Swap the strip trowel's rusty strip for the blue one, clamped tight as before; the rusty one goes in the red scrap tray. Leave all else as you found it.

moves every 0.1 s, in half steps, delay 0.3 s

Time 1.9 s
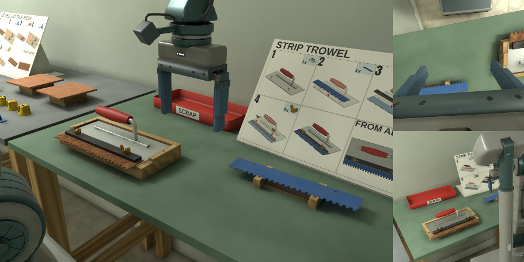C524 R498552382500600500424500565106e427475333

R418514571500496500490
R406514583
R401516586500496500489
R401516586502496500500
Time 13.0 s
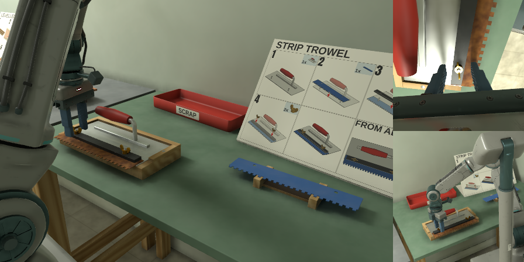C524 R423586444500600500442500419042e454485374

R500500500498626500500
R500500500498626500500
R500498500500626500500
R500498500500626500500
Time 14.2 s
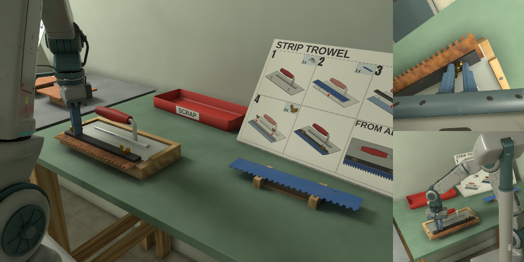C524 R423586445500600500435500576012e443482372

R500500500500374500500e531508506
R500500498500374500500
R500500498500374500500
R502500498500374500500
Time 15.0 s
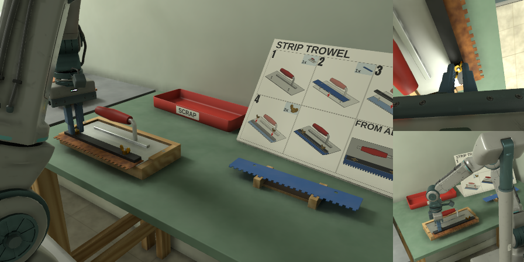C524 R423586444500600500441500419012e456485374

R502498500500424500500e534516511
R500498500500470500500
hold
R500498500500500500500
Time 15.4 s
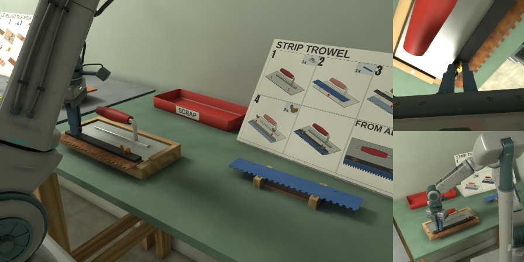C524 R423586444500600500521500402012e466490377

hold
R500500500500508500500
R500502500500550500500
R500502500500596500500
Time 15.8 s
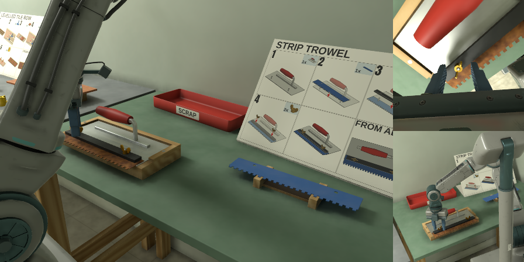C524 R423586444500600499527499404042e466490377

R500500498500622500500
R500498498500626500500
R500500500500626500500
R500500500500626500500
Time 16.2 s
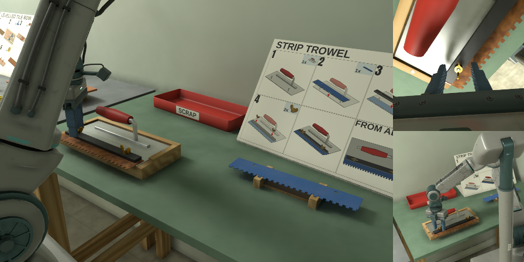C524 R423586444500600499483499401042e459486375

R500500500500626500500
R500498500500626500500e473494494
R500500500500626500500
R502498500500626500500
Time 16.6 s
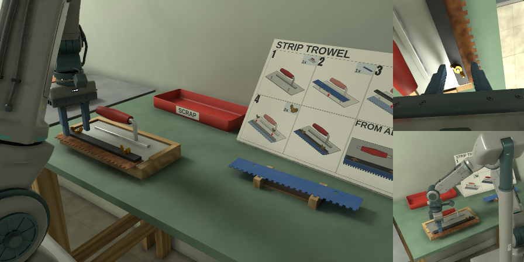C524 R423586444500600500412499452042e450483373

R500498498500626500500
R500500500498626500500
R500500500498626500500
R500500500500610500465
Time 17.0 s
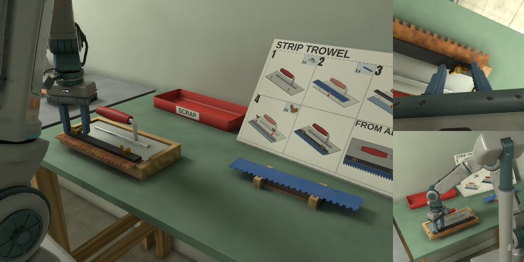C524 R423586444500600500408500538042e444482372

R500500500502526500500
R500500500500434500500
R502500500500384500500
R502500502500374500500e529506506
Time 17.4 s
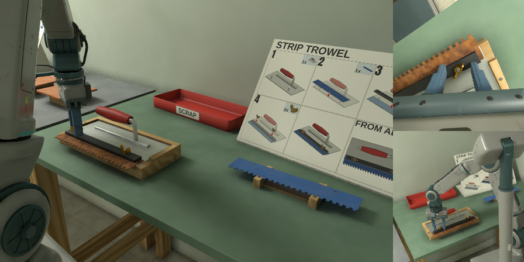C524 R423586444500600500463500593021e441481371

R500500502500372500500
R500500502500374500500
R500500502500374500500
R500500502500374502500
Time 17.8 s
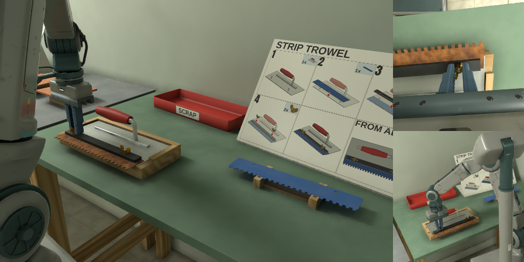C524 R423586444500600499408500539012e446482372

R498500502500372502500e539512508
R498500502500372502500e543514511
R498500502502374502500e545516511
R498502502502374502500e548518514
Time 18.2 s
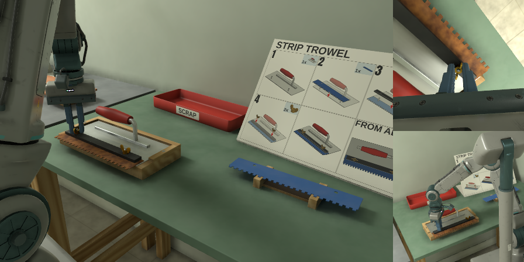C524 R423586444500600499412500453012e452484374

R498500502500372502500e552524515
R498500502500380500530e550526516
R498500502500424500500
R498500502500470502500
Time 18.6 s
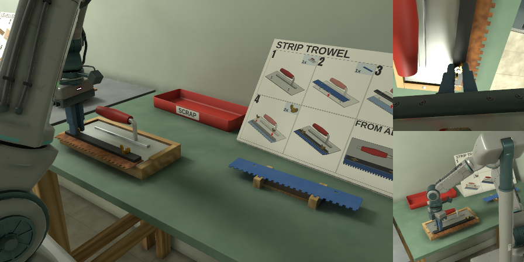C524 R424586444500600500482500402012e461488376

hold
R500500500
hold
hold
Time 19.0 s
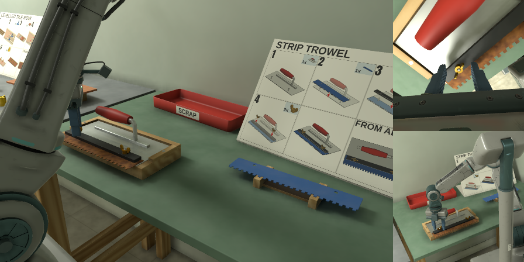C524 R423586445500600499527499404042e466490378

R500500498500550500500
R500500498500600498500
R498498498500624498500
R500498498500626500500
R502498498500626500500
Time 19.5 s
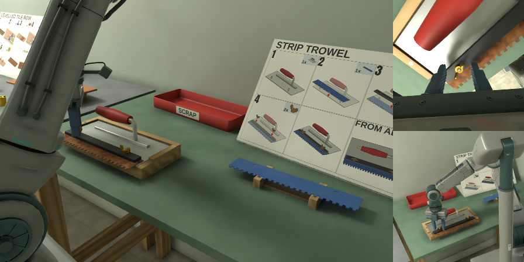C524 R423586445500600499505499400042e461488376

R500500500500626500500
R498500500500626500500
R500500500500626500500e473492494
R500500500500626500500e476494495
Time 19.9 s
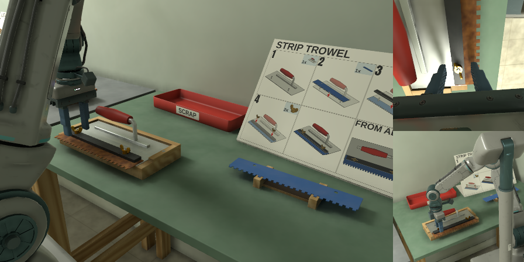C524 R423586444500600499425500433042e451484373

R500502500500626500500e476496495
R500500500500626500500e475496495
R500500498500626500500e476496497
R502500500500626500500
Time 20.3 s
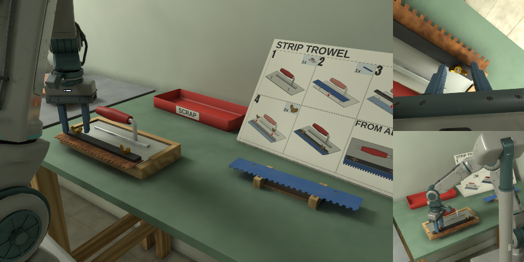C524 R423586445499600500401500517042e446482372

R500500500500610500465
R500500500500526500500
R500500498500436500500
R502500498500384500500
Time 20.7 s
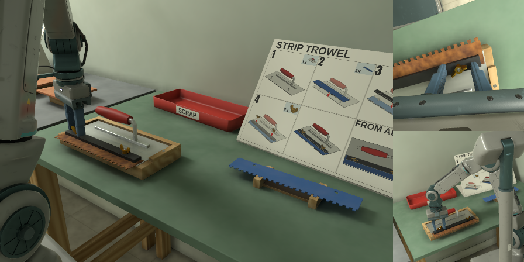C524 R423586444500600500451500587042e441481372

R502500500500374500500
R502498500500372500500
R502498500500372500500e532506504
R502498500500374500500e535508507
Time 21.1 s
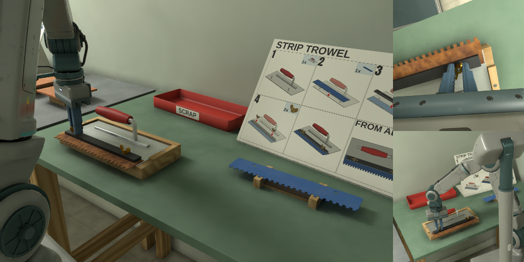C524 R423586444500600500419500559012e444482372

R500498500500374500500
R500498500500374500500
R500498500500372500500
R500498500500374500500
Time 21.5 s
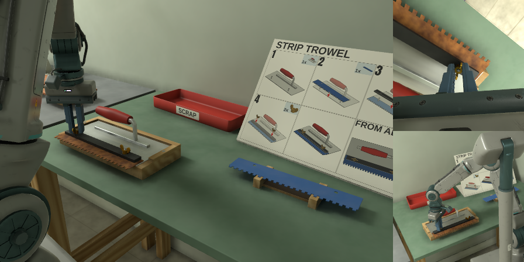C524 R423586444500600500404500474012e450483373

R500498500500374500500e549520512
R500498500500374500500
R500498502500382502530
R500498502500424502500
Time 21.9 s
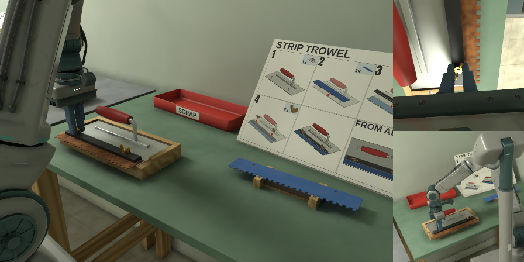C524 R423586444500600500461500408012e458486375

R500498500500468500500
hold
R498500500500508500500
R500500500500552500500
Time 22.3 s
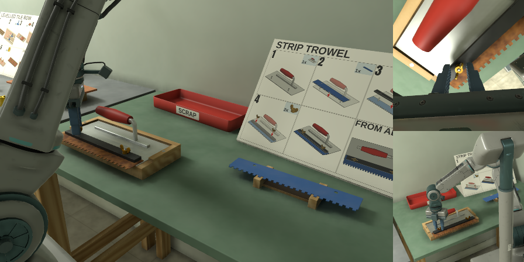C524 R424586445500600500527500404042e465490377

R500500500500596500500
R498500498500622500500
R500500500500626500500
R500498498500626500500
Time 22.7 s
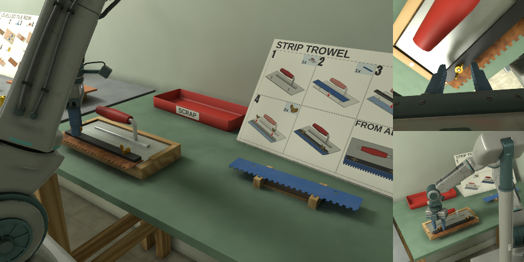C524 R423586445500600500505500400042e460487376

R500498500500626500500e465488491
R500500498500626500500e471490494
R502500500500626500500e471492494
R500500500500626500500e471492494
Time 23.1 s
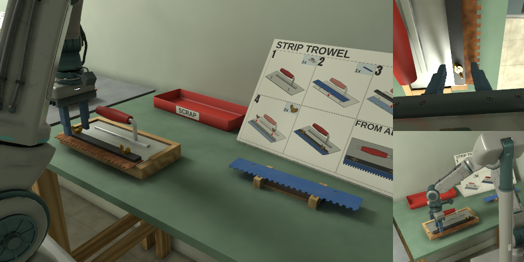C524 R423586444500600500425500433042e451484373

R498500500500626500500e473494494
R500500500500626500500e476494495
R500500500500626500500
R500498500500626500500
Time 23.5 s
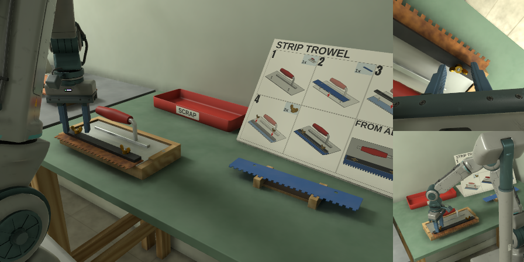C524 R423586444500600500401500517042e445482372

R500500500500610500465
R500500500500528500500
R500500498500436500500
R500500498500384500500
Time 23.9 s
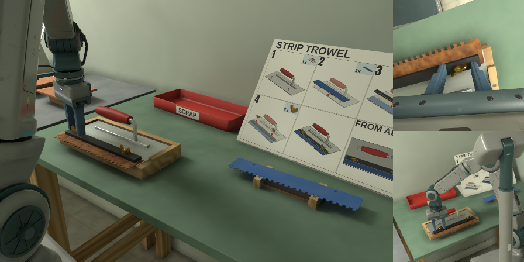C524 R423586445500600500451500587041e441481371

R500500500500372500500
R500500500500372500500e527506506
R500500500500374500500e532506504
R500500500500374500500
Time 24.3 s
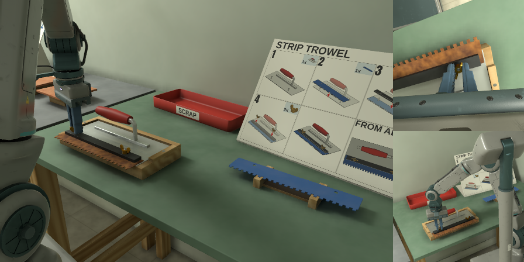C524 R423586444500600500419500559012e443482372

R502500500500374500500
R502500498500372500500
R500500498500374500500
R500498498500374500500e543514509
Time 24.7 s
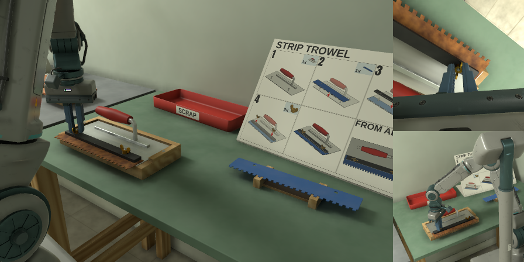C524 R423586444500600500404500473012e449483373

R500498500500374500500
R500498500500374500500
R500498500500382500530
R500498500500422500500
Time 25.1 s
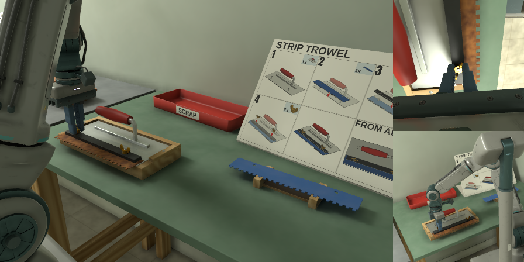C524 R423586444500600500461500408012e458486375

hold
hold
hold
hold
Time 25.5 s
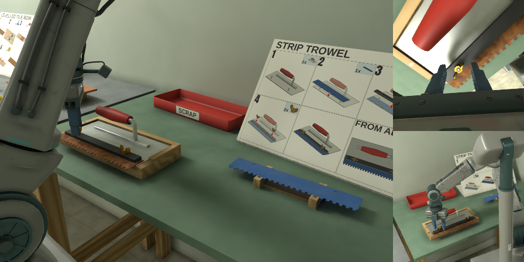C524 R423585445500600500527500404042e464489376

R498502498498550500500
R498502498500600500500
R498500500500624500500
R500500500500626500500e459484490
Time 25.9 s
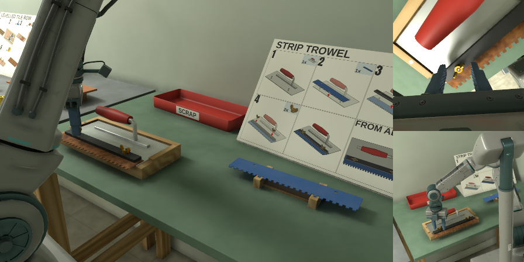C524 R423586444500600499516499401042e462488376

R502500502500626500500e465488493
R502500500500626500500e465488491
R500498500500626500500e465490491
R500498500500626500500e467492493
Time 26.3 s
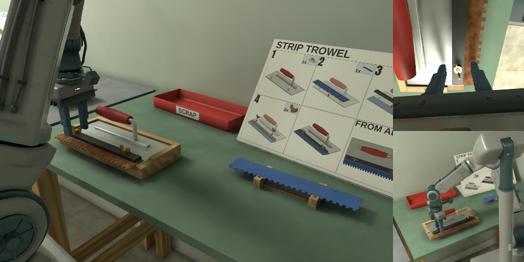C524 R423586444500600499433500426042e453484374

R500500500500626500500e471492494
R500500500500626500500e475494495
R500500500500626500500e476496495
R500498500500626500500e476496495
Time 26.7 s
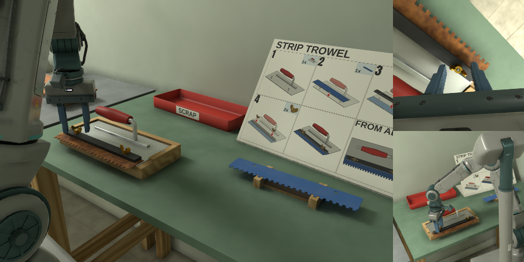C524 R423586444500600500400500506042e446482372

R500498498500626498500e478496496
R500500498500610500465
R500500500500526500500
R500500502500436500500
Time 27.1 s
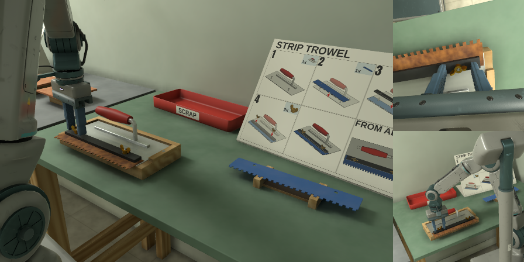C524 R423586444500600500442500582042e442482371

R500500502500384500500
R500500502500372500500
R500500502500370500500
R500500502500372502500
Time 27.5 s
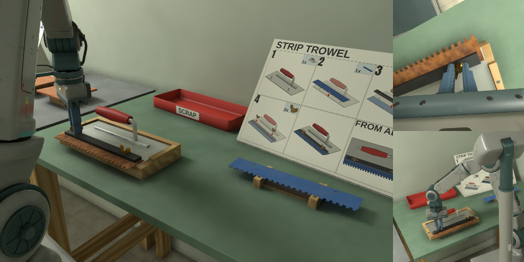C524 R423586444500600500427500568012e442482372

R500500502500372502500
R500500502500372500500e535508507
R500500502500372500500
R500500502500372502500
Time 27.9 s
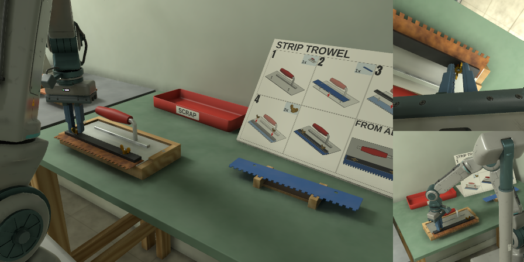C524 R423586444500600499401500485012e447483372

R500500502500370502500
R500500502500370502500
R500500500500372502500e553520513
R500500500502382502530e554524513
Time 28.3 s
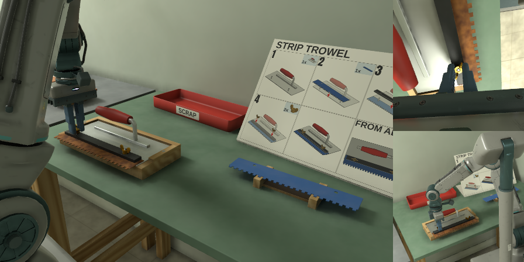C524 R423586444500600499450499413012e454485374

R500500500502422502500
R500500500500468500500
hold
R500500500500508500500
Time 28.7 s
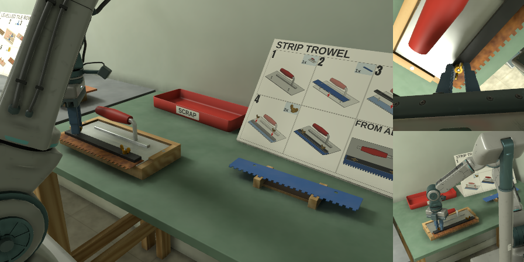C524 R423586444500600500525500403042e464489376

R500500500500550500500
R500500500500596500500
R500500500500622500500
R500500500500626500500
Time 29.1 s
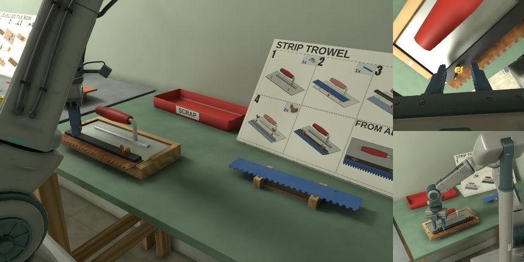C524 R424586444500600500515499401042e462488376

R500500500500626500500
R500498500500626500500
R500498498500626500500
R500498500500626500500e475492493
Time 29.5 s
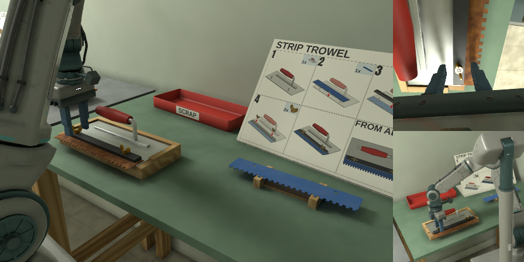C524 R423586445500600499433500425042e452484374

R500500500500626500500
R502500500500626500500
R500500500500626500500
R500500500500626500500
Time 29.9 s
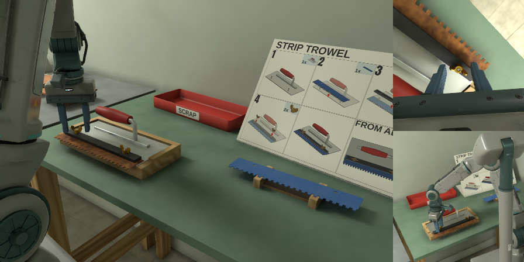C524 R423586444500600500400500506042e446482372

R500500500500626500500
R498500500500610500465
R498500500500528500500
R500500498500436500500
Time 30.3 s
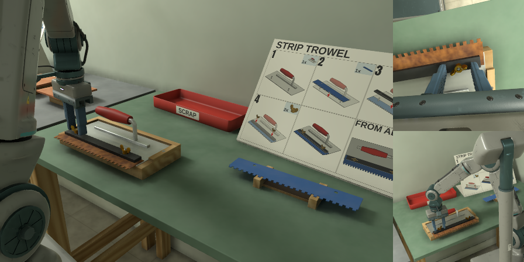C524 R423586444500600500442500581042e441481371

R500500498500384500500
R500500498500372500500e528506504
R500500498500372500500
R500500498500374500500
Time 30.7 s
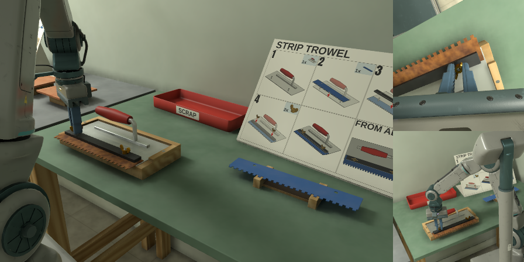C524 R423586444500600500427500568012e442481371

R500500498500374500500
R500500500500372500500
R500500500500372500500
R500500500500374500500e539512510
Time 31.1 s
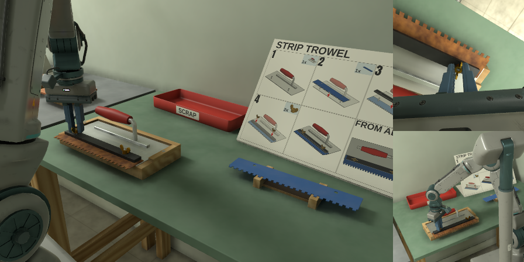C524 R423586444500600500401500485012e447483372

R500500500500374500500e545514511
R500500500500374500500e547516511
R500500500500374500500
R500500500500382500530
